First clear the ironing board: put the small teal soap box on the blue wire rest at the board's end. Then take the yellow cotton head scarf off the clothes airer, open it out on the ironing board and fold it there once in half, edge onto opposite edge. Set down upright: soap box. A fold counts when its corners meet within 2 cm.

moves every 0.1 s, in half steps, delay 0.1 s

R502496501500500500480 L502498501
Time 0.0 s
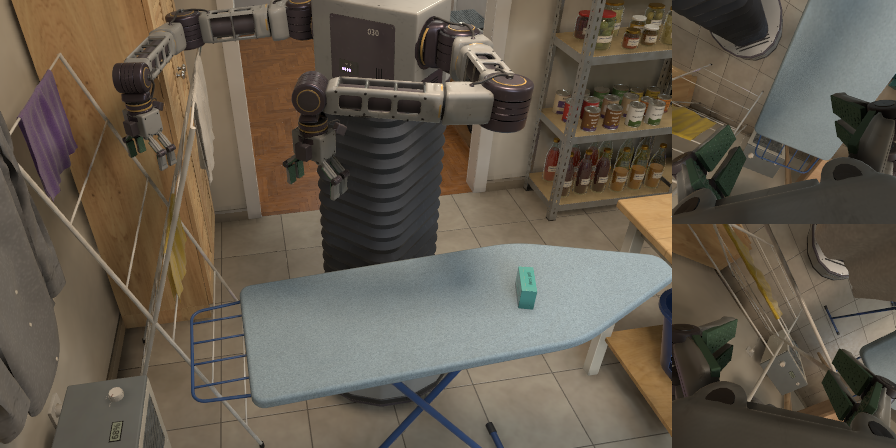C537 R369699590499600500580500440112e382645690 L481687534500600500580500441112e582637532

R501488498499498498500 L509498502500498500500
R502472493498494494460 L518500499502494501500
R503448480499492488469 L530504497505490503500
R504426465497492482500 L543510496507486504500
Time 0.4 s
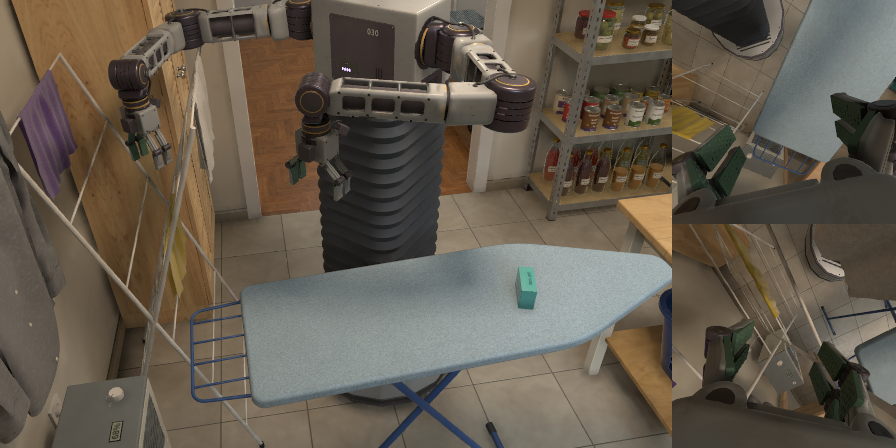C537 R368695588503600499582497443072e382644689 L484688534500600502582501443112e584637532

R510412449494494481500 L553512495509482503500
R515410439492498481500 L560514493509478503500
R521410431492502481500 L564516491509476503500
R523414429492504481500 L567516493512476505500
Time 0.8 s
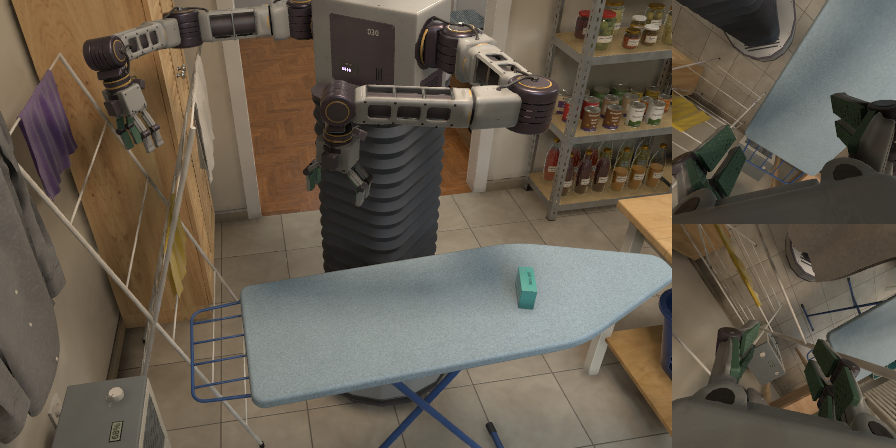C537 R370677576518598495582482446070e384640678 L495691532496600508590507456112e596640535

R526420427492506481500 L567514493512476505500
R532422424493510483500 L567516493511476503500
R537430422492512486500 L565516493511476503500
R541436419490514488500 L567514493512474505500
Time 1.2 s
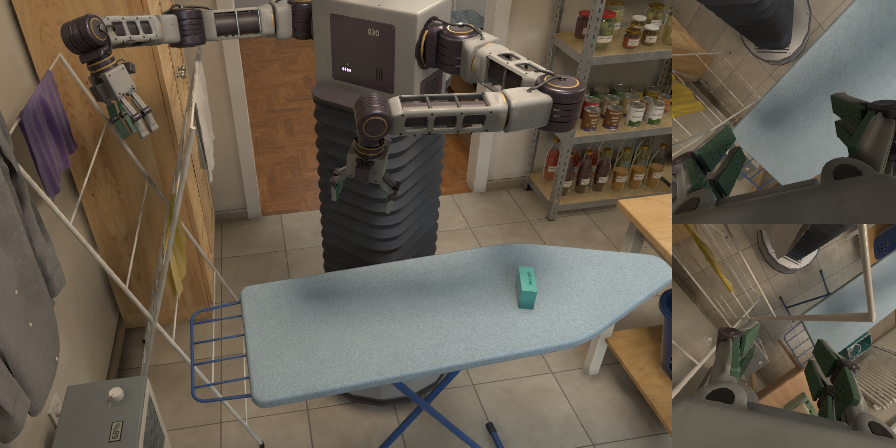C537 R376659559531594489575468443070e390634660 L509696530491598515596513474112e612642541

R546446415490518488500 L567516493512474505500
R550454414491520490500 L565516493509476503500
R552462409491522490500 L565516495511476503500
R554470409489524491500 L565514493511476503500
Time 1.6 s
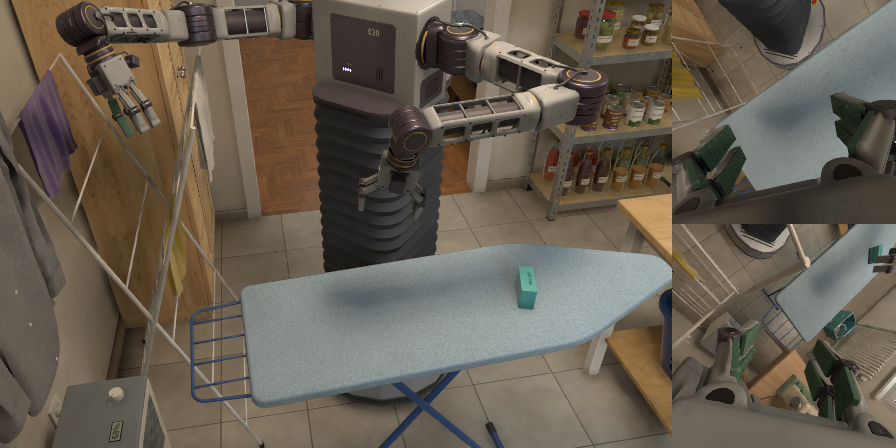C537 R386648539537590478564458436070e400627643 L524700528483596521598518495112e627643550

R555482411489524491500 L563514494511476503500
R552490414489524491500 L561514494509478503500
R554500415486526489500 L560514497509478503500
R559508416484528488500 L561514494510476505500
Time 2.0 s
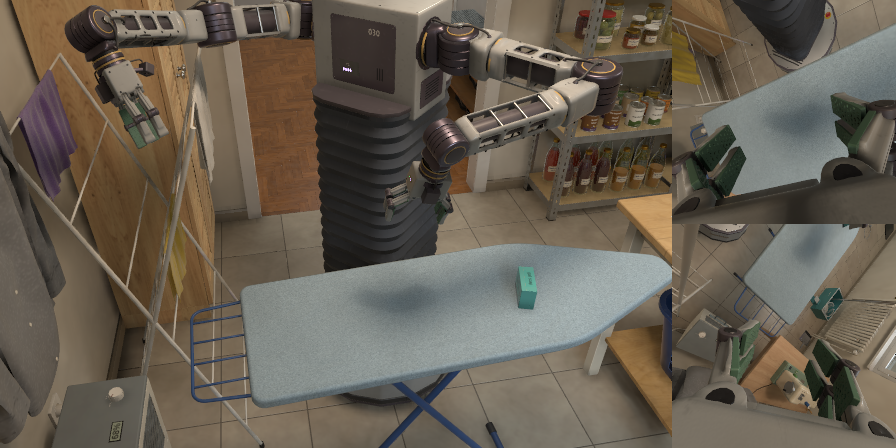C537 R398645518540585465548448429070e417622628 L538704526476594526597521514112e638642560

R559518418483528486500 L563514494512476505500
R559522418483528484500 L563514496511476503500
R559528418482528482500 L565514493511474503500e526496538
R562534421480528483500e517542480 L565516493511474503500e526500538
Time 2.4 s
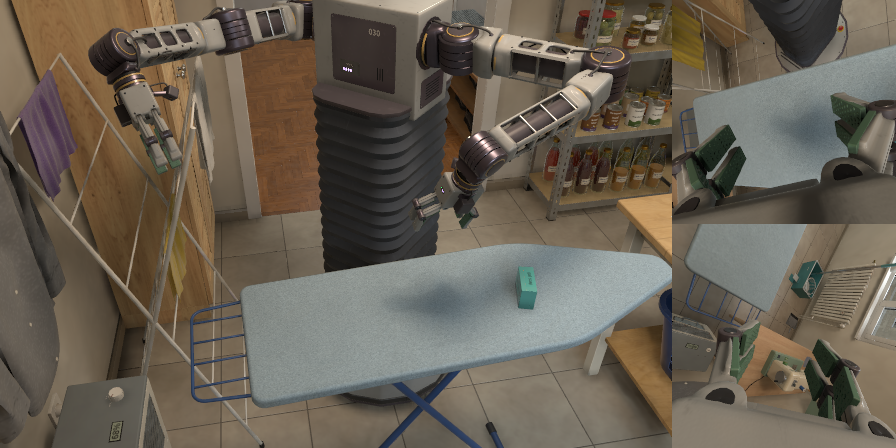C537 R410649498540575448526436428070e428625620 L552707524468590528591522534112e646640570

R561536425480528483500e489558497 L563514494509476503500e518498534
R555544434480526481500 L563516496511476503500
R552536437479526479500 L560510493510476505500
R551544439479526479500 L565516495509476503500
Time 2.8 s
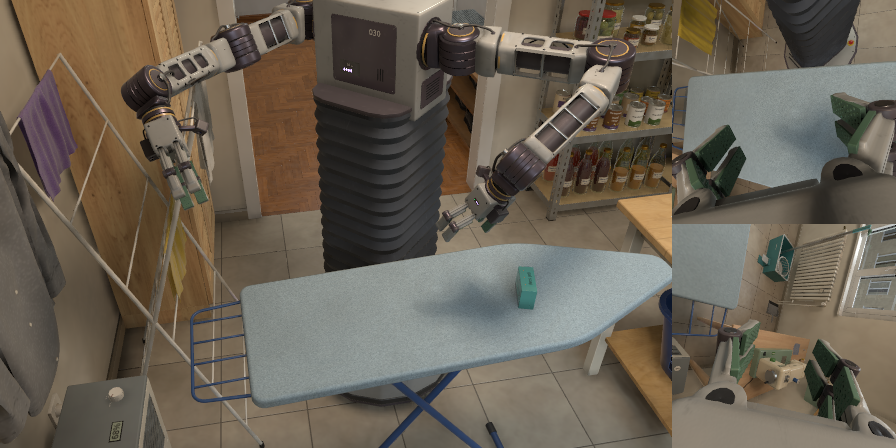C537 R424658480538562431503424435070e431634617 L566711522459587529582521553112e652639580

R549544442479526479500 L567516495511476503500
R545542447479526477500 L565516493512476505500
R539544455479526477500 L565514493512476505500
R529546464479526479500 L563514494509474503500e508504519
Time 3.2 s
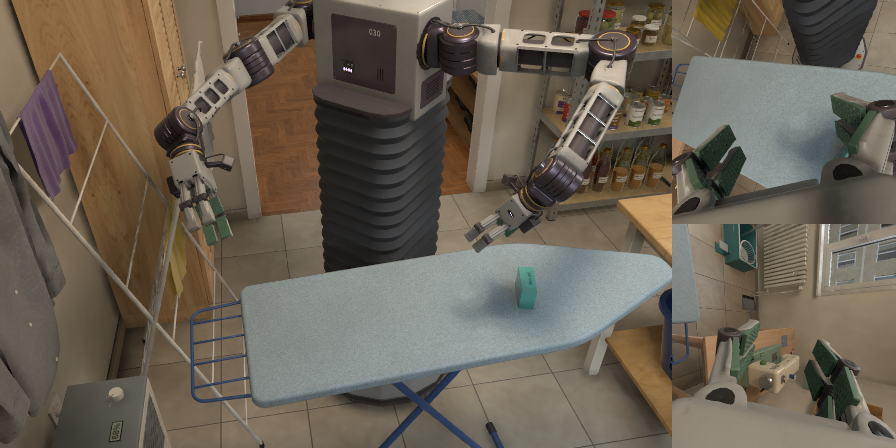C537 R434668466532544416479417448070e438643614 L580716519451582528570519569112e655637587

R520546475479524479500 L561514494509474503500
R511548486479524477500 L563514494511476503500
R501548498479524477500 L563514496511476503500
R494550508479524479500 L563514494509476503500
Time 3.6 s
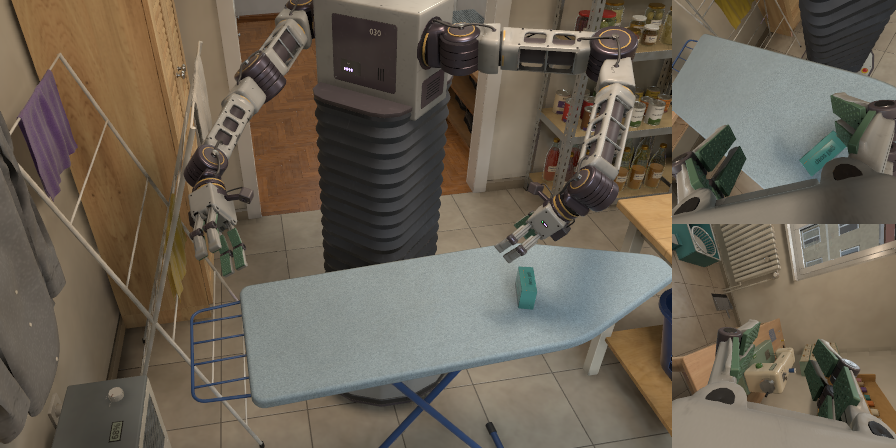C537 R438679459522526406457416466070e444653612 L594720517443578525555514582112e657637592

R487550519480526481500 L561514494509476503500
R484552530480526481500 L563514494511476503500
R480546537482526482500 L559514495509478503500e499510498
R480536537488522487500 L547510497507482504500
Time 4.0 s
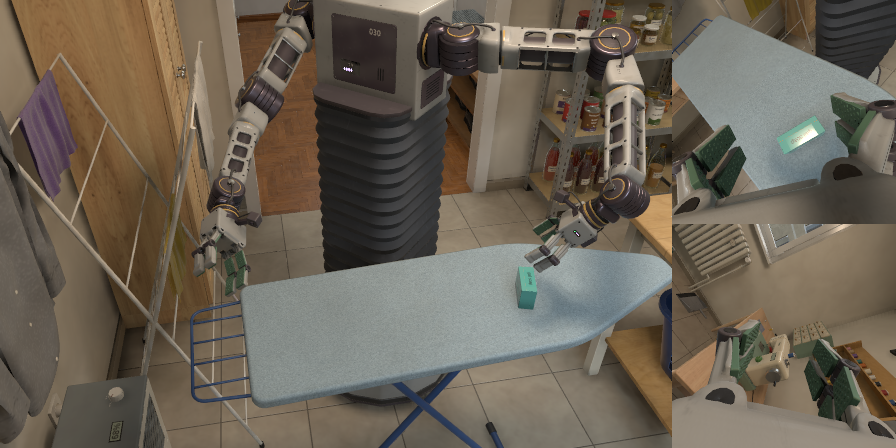C537 R435691461507510401440421488070e441671618 L608723515437575520538508592112e658636594

R482526537489518491500 L535506498507486502500
R484522536489516493500e537566525 L530504497504488501500
R476534547489520491500e532570532 L534506496504486501500
R471540559489526491500e509564543 L541508498507484502500
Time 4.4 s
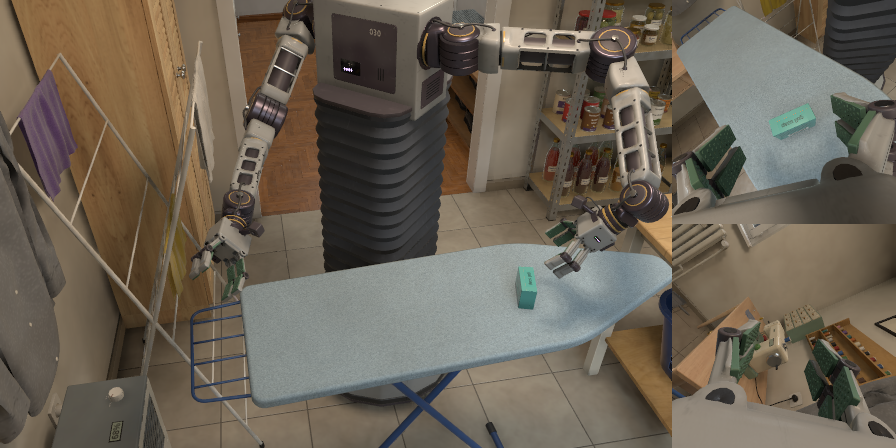C537 R431699468493502400434425503070e443686625 L617726513433572516528504596112e658638595

R475536557489524491500 L537508499507486502500
R484524544492516494500 L527504498504488501500
R493506525495508497500 L515500500
R498500513 L505498503500498500500
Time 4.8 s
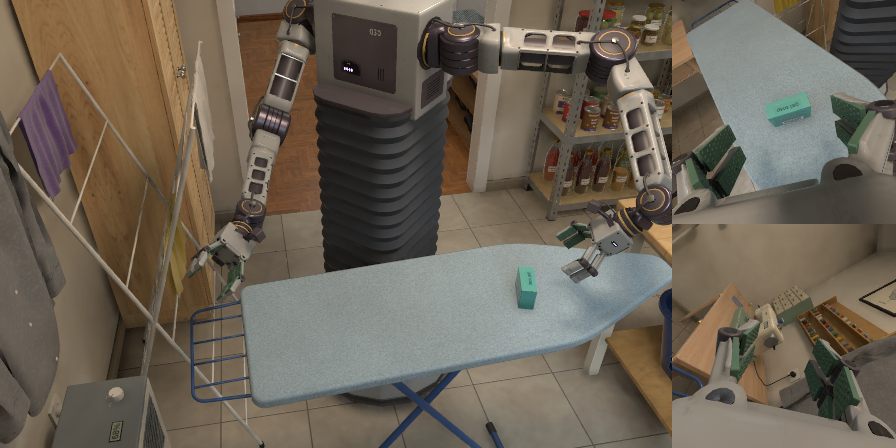C537 R426707477478496403432429518070e444698634 L624728512431571513518500598112e658638594

hold
R499496504
hold
hold
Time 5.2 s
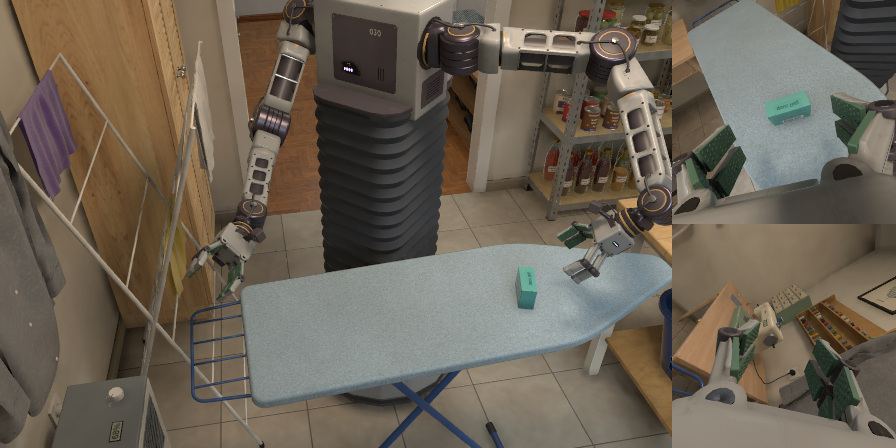C537 R426708478477496403432429519070e444699635 L624728512430571512518500598112e658638594

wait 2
L499494504
hold
L499494504
hold
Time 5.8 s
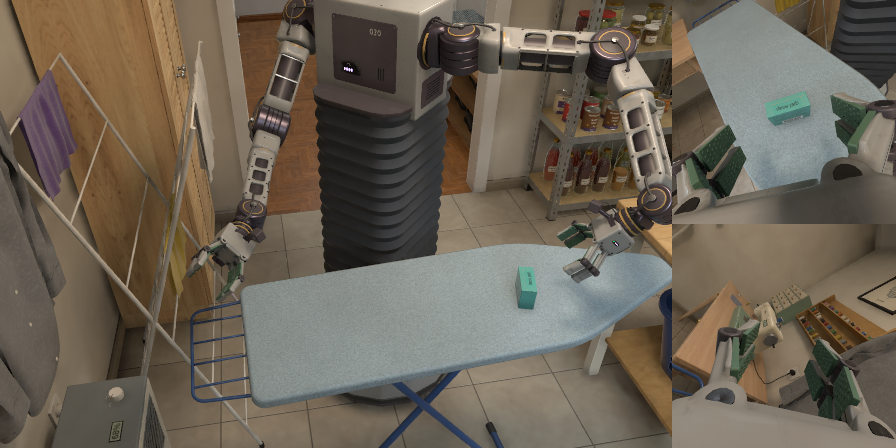C537 R426707478477496403432429519070e444699635 L624728512431571512518500598112e658638594

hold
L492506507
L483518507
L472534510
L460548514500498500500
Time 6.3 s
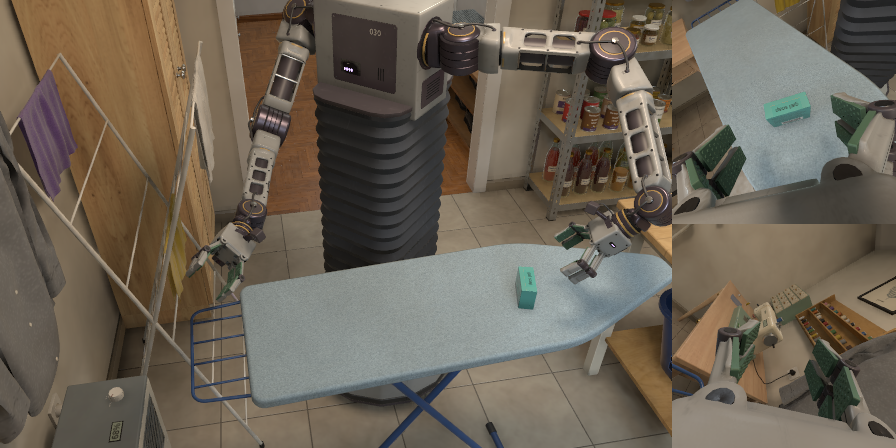C537 R426707478477496403432429519070e444699635 L622730513430571512518500598112e658638594

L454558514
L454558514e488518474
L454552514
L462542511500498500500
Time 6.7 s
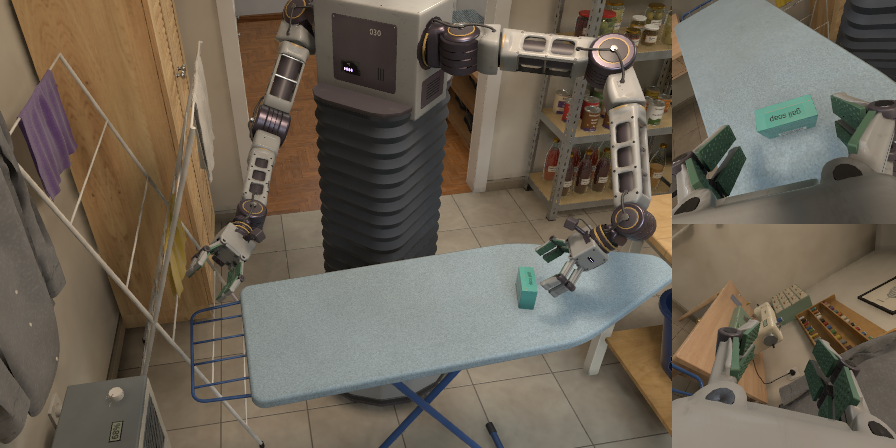C537 R426707478477496403432429519070e444699635 L613743515430571512517500599112e656641590

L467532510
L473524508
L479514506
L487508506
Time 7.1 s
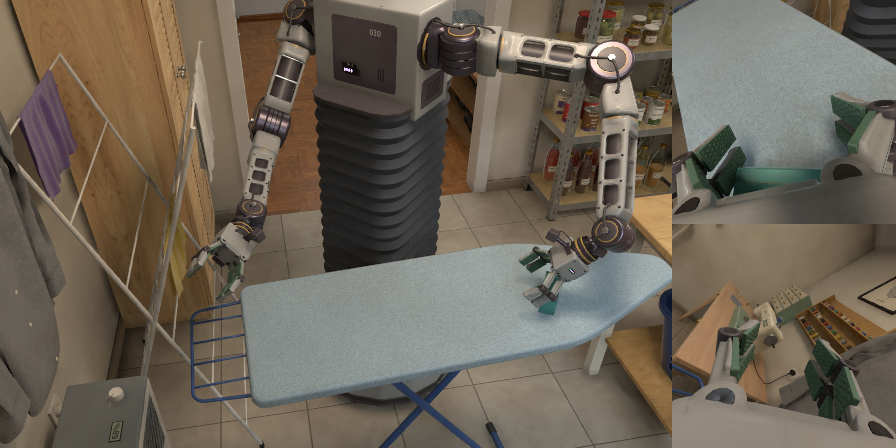C537 R426707478477496403432429519070e444699635 L605751517430570512516499599112e655643585

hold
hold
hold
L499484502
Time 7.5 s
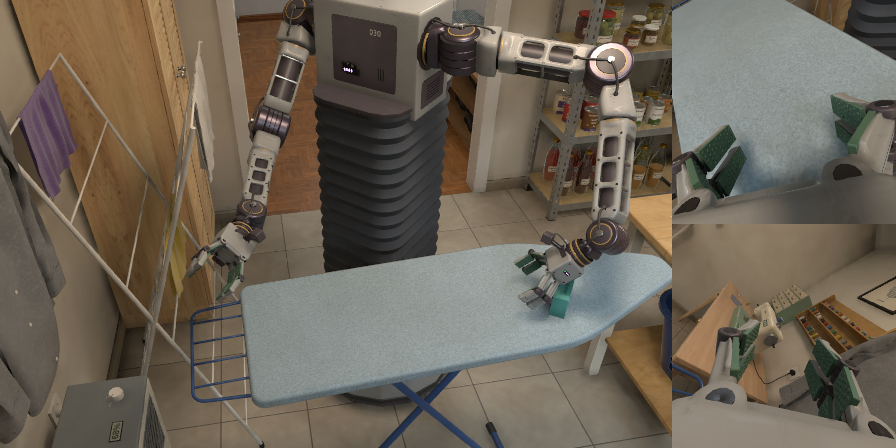C537 R426707478477496403432429519070e444699635 L604753517430571512516499599112e654643584

L499468502
L504448501
L512436499498502501500
L531438493500508500500
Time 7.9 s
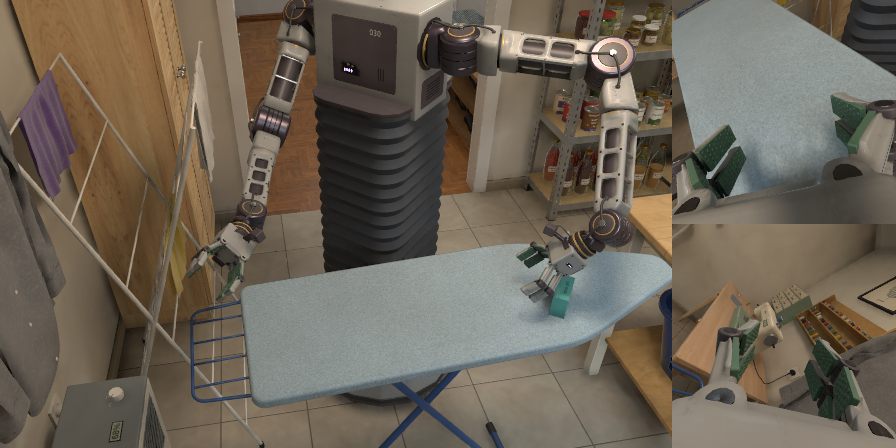C537 R426708478477496403432429519070e444699635 L605745517430571511516500599112e656641588

L551446483500514500500
L574460474500518500500
L587472470501522502500e481516451
L589476469502522501500e475520443
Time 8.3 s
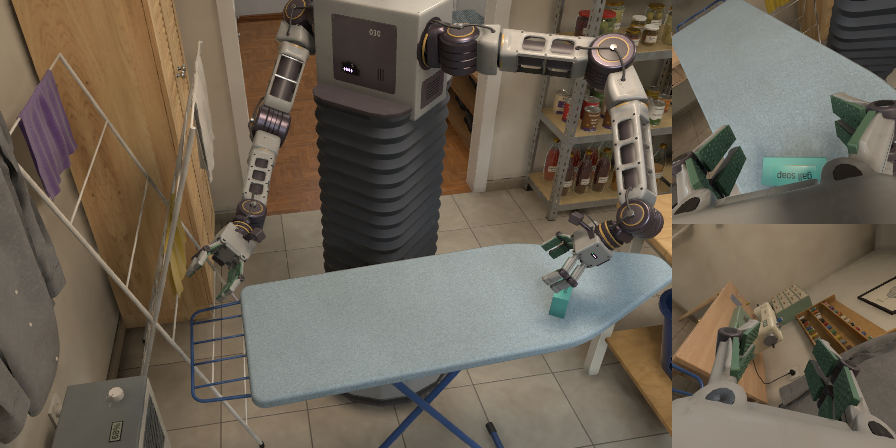C537 R426707478477496403432429519070e444699635 L618735512432571519527500596112e656640588

Re500490494 L581478472502520499500
L561482480500516500500
L536486489500510500500
L516494497499506498500
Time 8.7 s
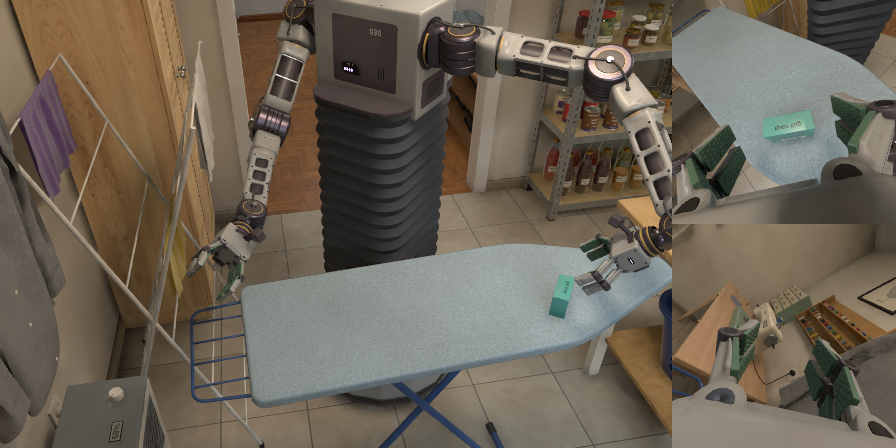C537 R426707477477496403432429519070e444699635 L634731506434570528539500592112e651642578

hold
hold
hold
L497510503500502500500
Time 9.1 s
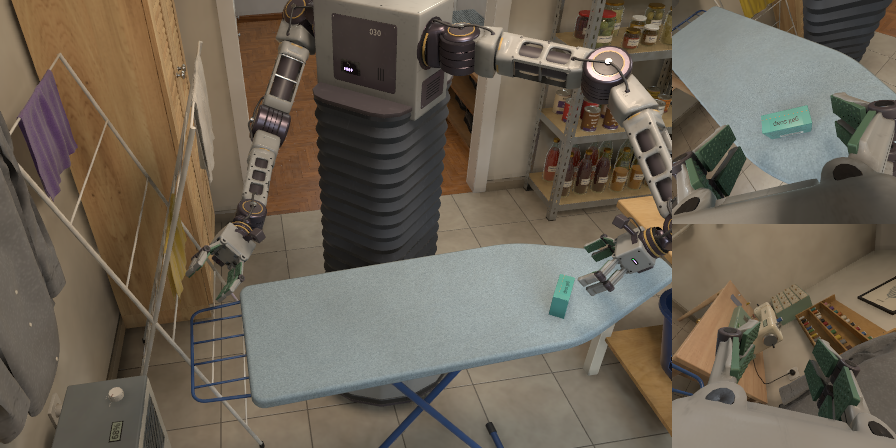C537 R426708478477496403432429519070e444699635 L635731505435571529541500591112e650643576

L491524505
L485544506500506500500
L478558509500508500500
L474558510500506500500
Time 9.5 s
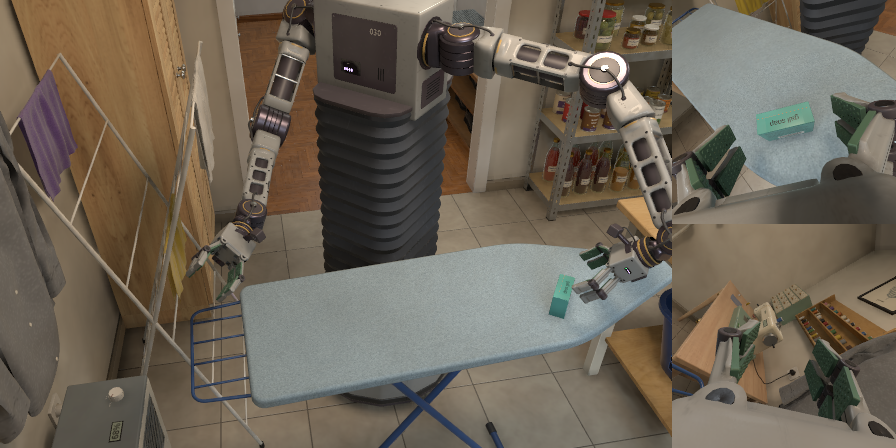C537 R426707478477496403432429519070e444699635 L632739506436570531544500590112e647644572

L472552512500504500500
L472540517
L474528518498502499500
L481516514
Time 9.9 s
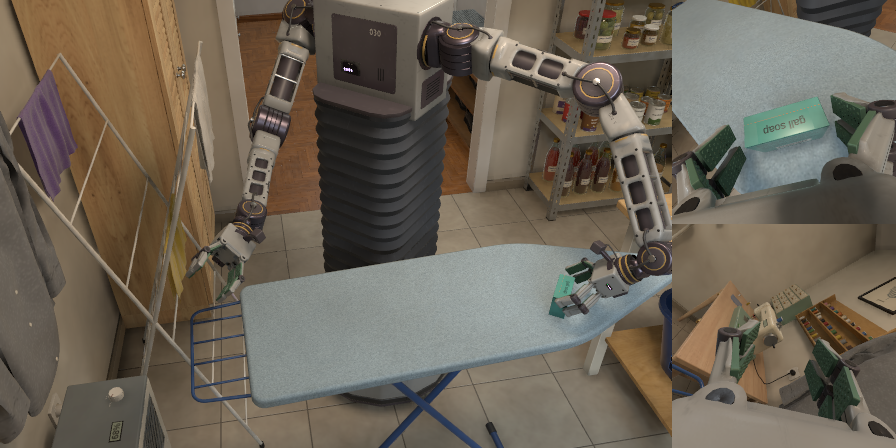C537 R426708478477496403432429519070e444699635 L626751508437570533547500589112e643646566

L488508510
L493502506
hold
hold
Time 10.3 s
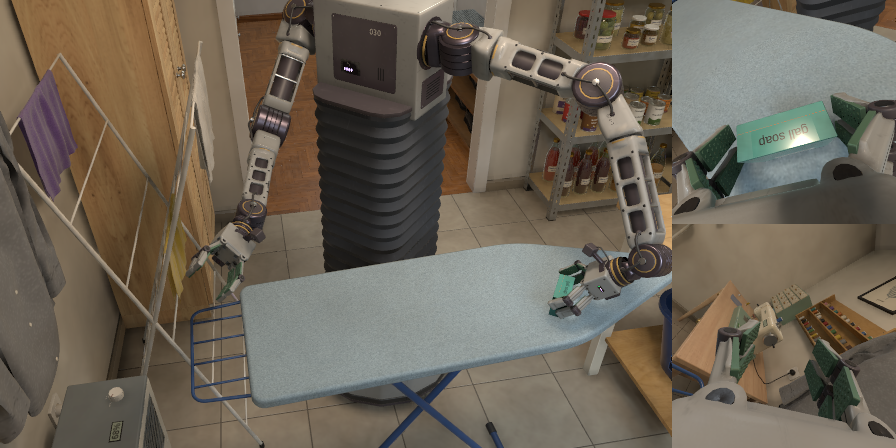C537 R426708478477496403432429519070e444699635 L624753509437571533547500588112e643647566

hold
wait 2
L499496504500500500475
hold
hold
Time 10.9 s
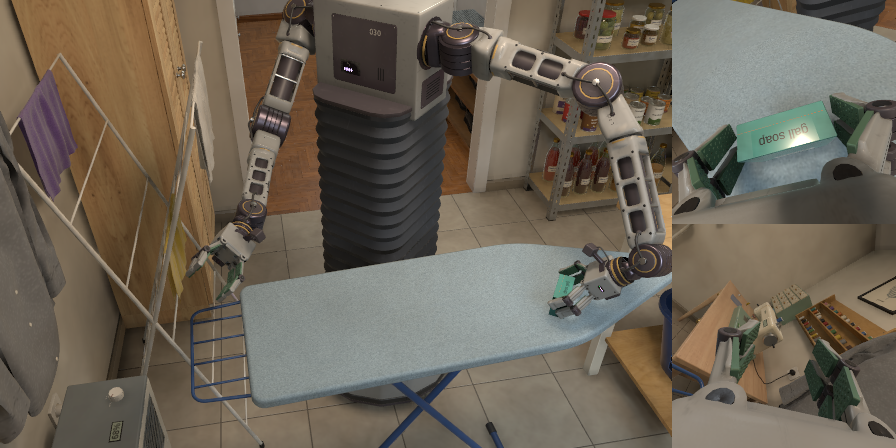C537 R426708478477496403432429519070e444699635 L624753509437571533547500588105e643647566

hold
hold
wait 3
R495504518498506499500 L499484502
R487514533495510497500 L499472502
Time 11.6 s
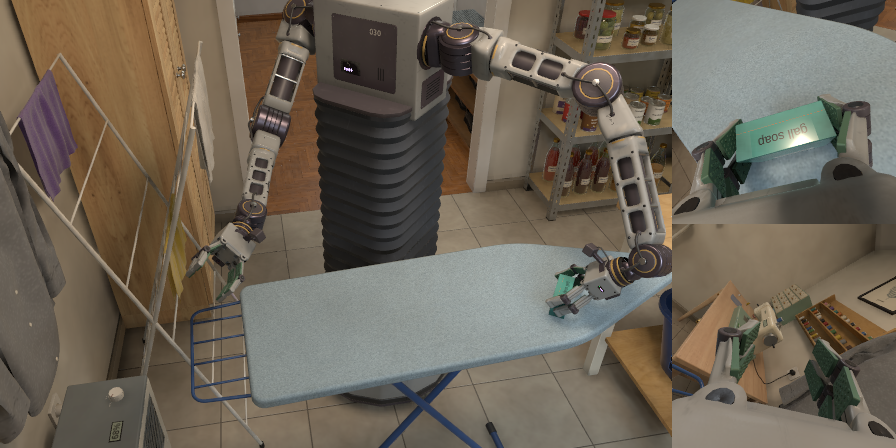C537 R426708478477496403432429519070e444699635 L624753509437571533547500588090e643647566

R477526557493518496500 L495458504500498500500
R468536576488524493500 L484446503500496500500
R466544589485526492500 L459452504499490498500
R465546594486528494500 L435466505498484499500
